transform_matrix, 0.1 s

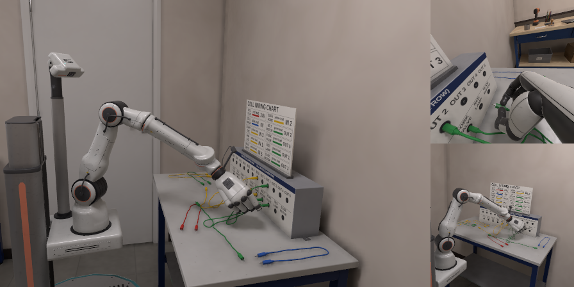R 687 -367 78, 70 2 -72, -7 -99 -10, 0, tips 24 52 155, 26 77 157, 9 65 88, -14 61 79, -31 59 72. Base. Camera 78 -1394 573, 37 91 -20, 93 -37 4
matrix: 0.713 -0.067 0.697 0.687 -0.116 -0.993 0.023 -0.367 0.691 -0.097 -0.716 0.078; gripper: 0.000; thumb: 0.024 0.052 0.155; index: 0.026 0.077 0.157; middle: 0.009 0.065 0.088; ring: -0.014 0.061 0.079; little: -0.031 0.059 0.072
base: 0.000 0.000 0.000

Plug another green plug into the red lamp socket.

matrix: 0.709 -0.072 0.702 0.708 -0.116 -0.993 0.016 -0.371 0.696 -0.093 -0.712 0.053; thumb: 0.027 0.073 0.144; index: 0.031 0.057 0.144; middle: 0.009 0.065 0.089
